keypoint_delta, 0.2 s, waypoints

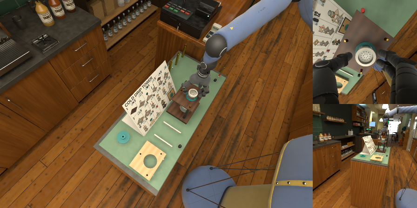R 288 824 533, 0 100 0, 100 0 -8, 69, tips 0 -47 177, 15 45 178, -15 45 178. Base. Camera 1910, 7 88 47, 100 -8 0

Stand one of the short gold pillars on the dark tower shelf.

R500488501495500500504500499t500500500i500500500m500502500 B500500500
